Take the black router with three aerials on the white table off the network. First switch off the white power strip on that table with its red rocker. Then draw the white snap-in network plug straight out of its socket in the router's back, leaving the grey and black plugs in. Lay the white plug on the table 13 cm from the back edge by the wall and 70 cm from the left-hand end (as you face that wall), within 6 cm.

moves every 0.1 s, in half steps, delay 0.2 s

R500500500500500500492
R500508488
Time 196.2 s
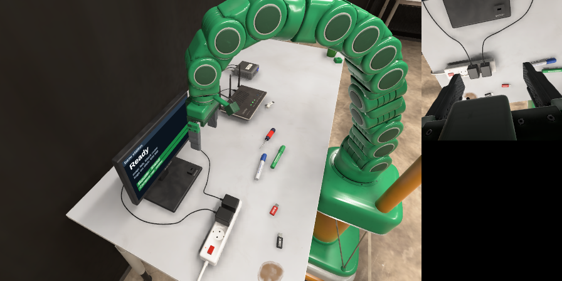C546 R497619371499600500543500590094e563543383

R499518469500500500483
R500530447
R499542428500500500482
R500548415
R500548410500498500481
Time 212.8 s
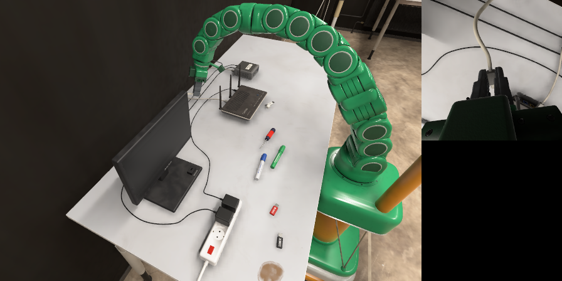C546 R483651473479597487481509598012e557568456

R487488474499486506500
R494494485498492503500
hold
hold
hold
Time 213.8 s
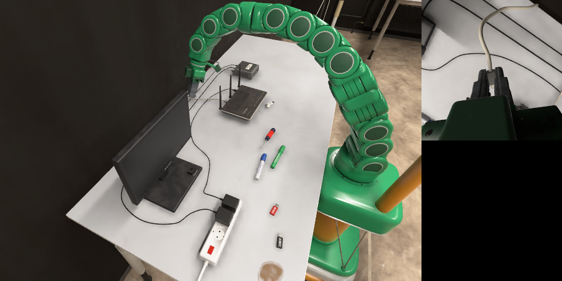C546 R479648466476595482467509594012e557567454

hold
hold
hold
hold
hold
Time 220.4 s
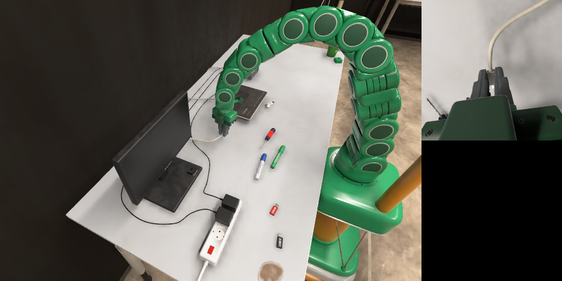C546 R515679438500600500422500562012e564565432

hold
hold
hold
hold
hold
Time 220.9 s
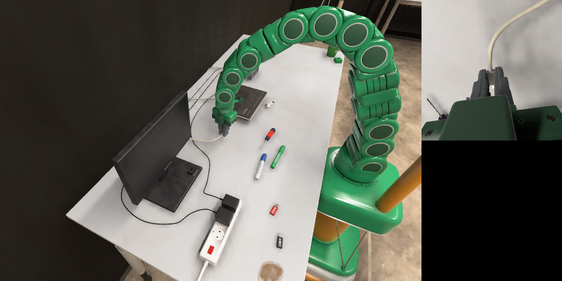C546 R515679438500600500422500562012e564565432

hold
hold
hold
hold
hold
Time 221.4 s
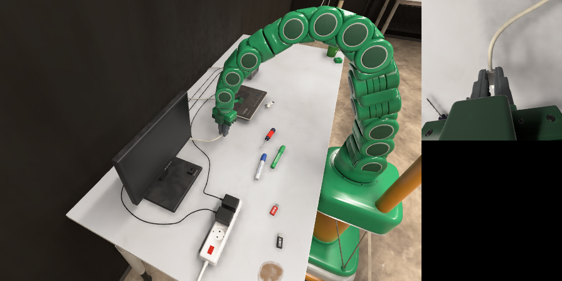C546 R515679438500600500422500562012e564565432

hold
hold
hold
R491492516500496500500
R480484535500492500500
R467474555497488501500
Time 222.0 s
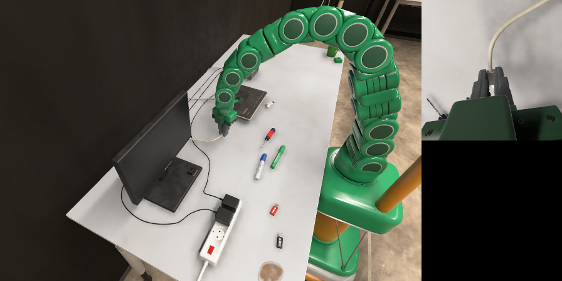C546 R514679438500600500422500562012e564565432

R457470568499484502500
R457470572499482502500
R453472575498482503500
R451480576498484503500
R448494572498486503500
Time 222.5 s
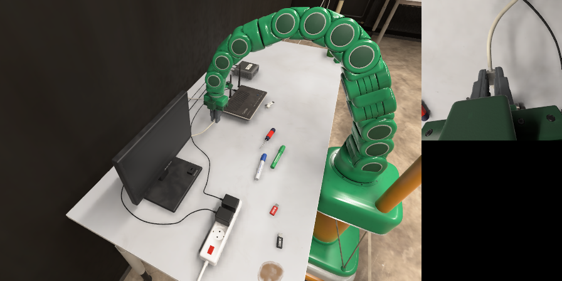C546 R505671454500600497414501551012e561566443

R449512566499490502500
R450524561498492503500
R453536551498494503500
R456540546498496503500
R462530539
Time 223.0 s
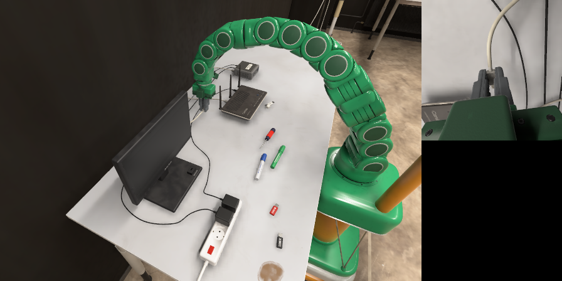C546 R492673473498600493409502542012e551576453

R475524527501498503500
R485512515
hold
hold
hold
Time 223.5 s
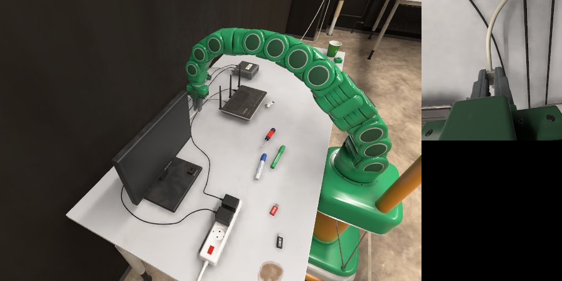C546 R484679480497600492408500540012e543586457

hold
hold
hold
hold
hold
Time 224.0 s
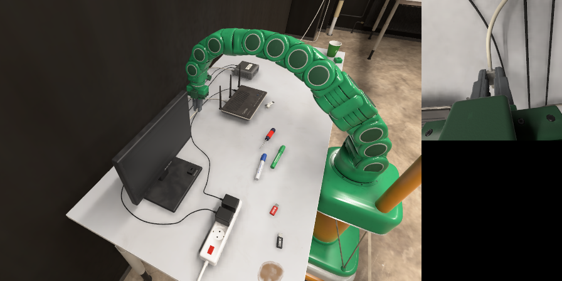C546 R485679480496600492408500540012e543587457

hold
R504482489501502498500
R508460473504504497500
R514438459506506497500
R517422450506506497500
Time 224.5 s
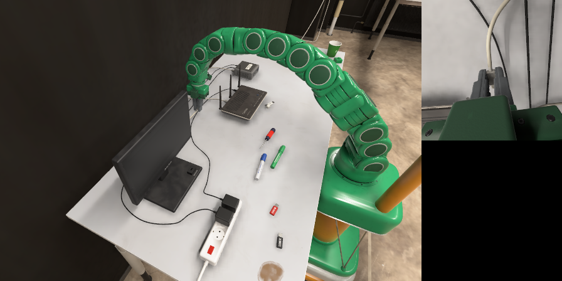C546 R485676478497600493409500541012e544585456

R522414441505508496500
R526416437505506496500
R530416434504506497500
R533420433502506497500
R536422428499504497500
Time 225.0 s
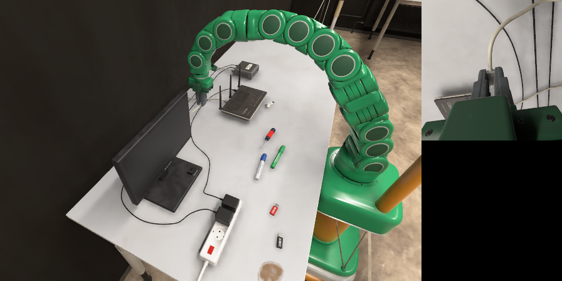C546 R491656463499600500411499547012e552568445

R538424427497504498500
R536428431498504499500
R532434438
R525452452497502498500
R519466467497502498500
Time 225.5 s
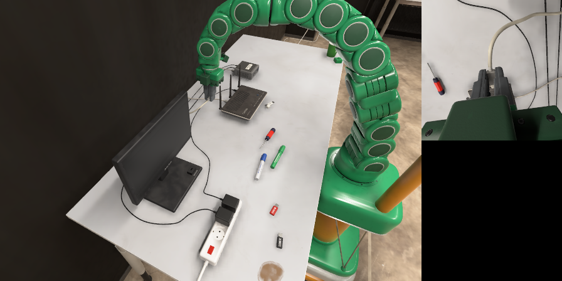C546 R501636445499600501414499550012e564551432

R510480483
R501492494500500500500
hold
hold
hold
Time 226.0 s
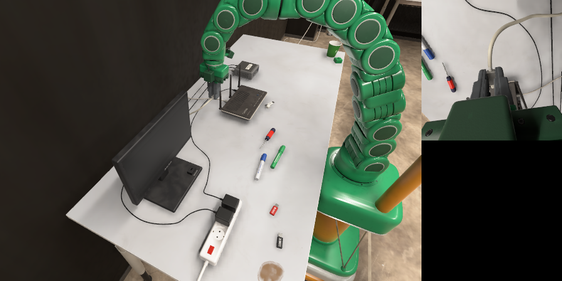C546 R504630439500600500414500551012e569546428

hold
R503498499
R505496498
R507494495
R507492495
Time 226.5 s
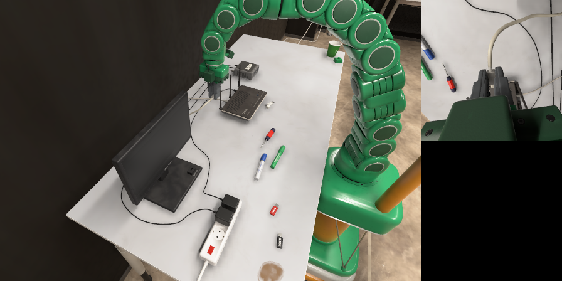C546 R504630439500600500414500551012e569546428

R509492496
R509494496
R509492496
R507492495
R507492495
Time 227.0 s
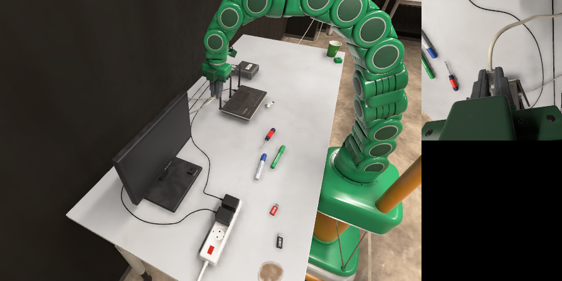C546 R507629437500600500414500551012e571545427

R509492496
R509492496
R509492496
R509490496
R507490495
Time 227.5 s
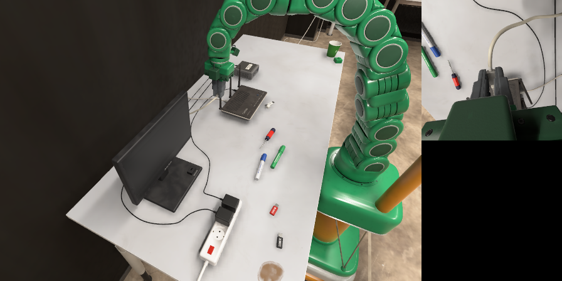C546 R509627436500600500414500551012e574543426

R507490495
R509492496
R508492498
R508492498
R507492495
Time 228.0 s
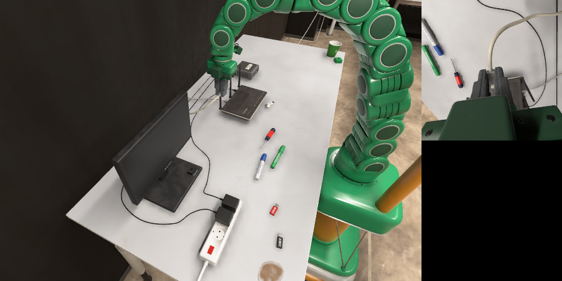C546 R511625435500600500414500551012e576541426

R507492495
R509492496
R509492496
R509492496
R509492496
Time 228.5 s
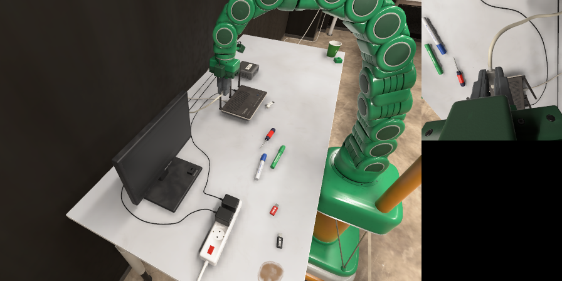C546 R513623434500600500414500551012e578540425

R509492496
R507492495
R507492495
R509494496
R509494496
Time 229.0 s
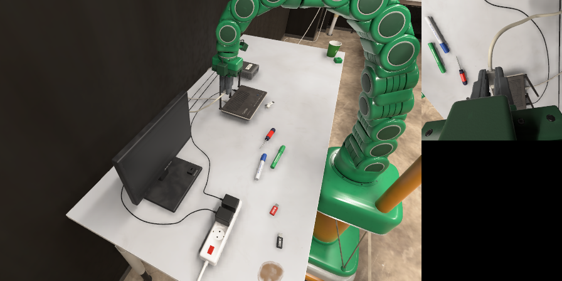C546 R515621433500600500414500551012e581539424

R509492496
R509490496
R509492496
R509492496
R509492496
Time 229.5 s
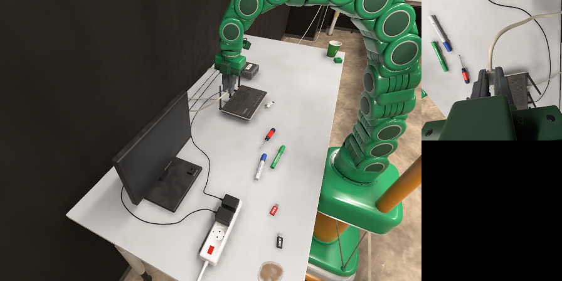C546 R518619432500600500414500552012e583537424

R507492495
R507492495
R509492496
R509492496
R509492496
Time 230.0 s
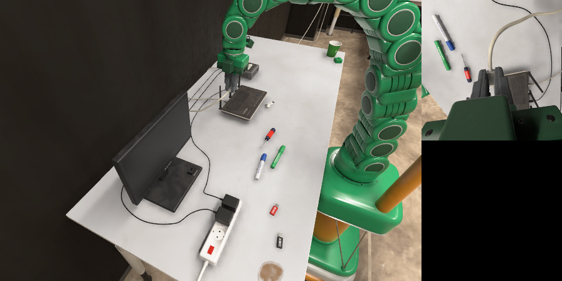C546 R520617431500600500414500551012e585536423

R509492496
R507492495
R507492495
R509494496
R508494498
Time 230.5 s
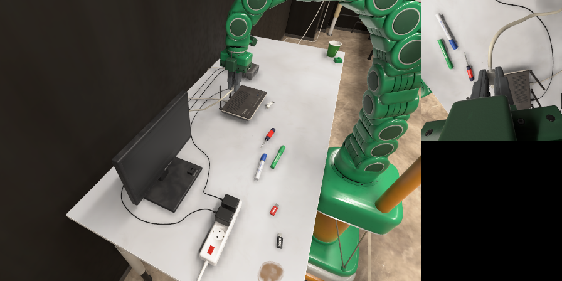C546 R522615430500600500414500551012e588535422

R506492497
R507492495
R509492496
R509492496
R509492496
